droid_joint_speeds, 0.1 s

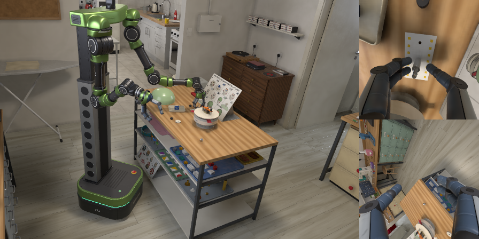R joints 27 -10 140 26 -55 154, 505 -361 327, 62 -12 -78, -78 -1 -62, 72, tips 0 -45 145, 12 44 147, -12 44 147. L joints 22 21 70 -16 -59 -153, 597 453 48, -6 -5 -100, 71 70 -8, 30, tips 0 23 146, 12 -23 146, -12 -24 147. Torso joints 719. Base. Camera 1010 -1755 1093, -22 86 -47, 95 29 9

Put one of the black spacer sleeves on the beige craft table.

[0.00, 0.00, 0.00, 0.00, 0.00, 0.00, 0.42, 0.000, 0.000, 0.000, 0.000, 0.000, 0.000, 0.000, 0.000, 0.000, 0.00, -0.01, 0.16, 0.03, -0.15, -0.05, 0.77, 0.000, 0.000, 0.000, 0.000, 0.000, 0.000, 0.000, 0.000, 0.000, 0.000, 0.000, 0.000, 0.00]
